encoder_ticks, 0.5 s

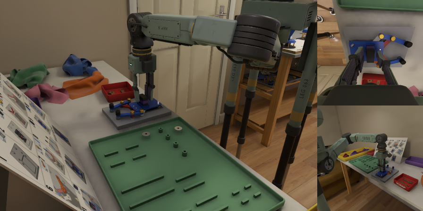R joints -18 108 84 116 71 87 10, 541 -291 72, 0 0 -100, 95 -32 0, 35. Torso joints 589. Camera 1118 265 436, -68 -57 -45, -64 76 1
1847,3282,3005,3364,2855,3040,2167,35,589

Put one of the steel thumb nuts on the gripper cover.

1733,3286,2933,3412,2820,3080,1833,39,590
